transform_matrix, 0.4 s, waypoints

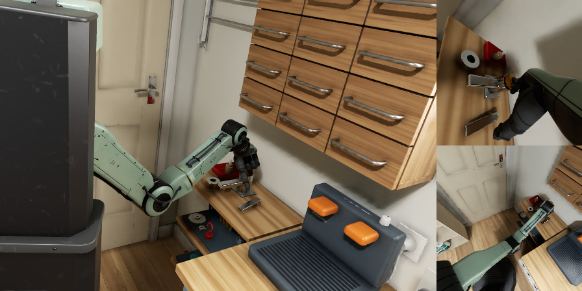R 517 -590 107, -13 -40 -91, 94 -33 2, 65, tips 19 -3 149, 17 108 151, 8 53 89, -13 48 79. Base. Camera -592 -188 701, 90 -21 -38, -16 -97 16
matrix: 0.309 0.942 -0.129 0.517 0.851 -0.335 -0.404 -0.590 -0.424 0.015 -0.906 0.107; gripper: 0.065; thumb: 0.019 -0.003 0.149; index: 0.017 0.108 0.151; middle: 0.008 0.053 0.089; ring: -0.013 0.048 0.079
base: 0.000 0.000 0.000

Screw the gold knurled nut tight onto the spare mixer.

matrix: 0.296 0.946 -0.136 0.553 0.857 -0.325 -0.400 -0.551 -0.422 0.002 -0.906 0.104; gripper: 0.066; thumb: 0.019 -0.004 0.149; index: 0.021 0.112 0.151
base: 0.000 0.000 0.001
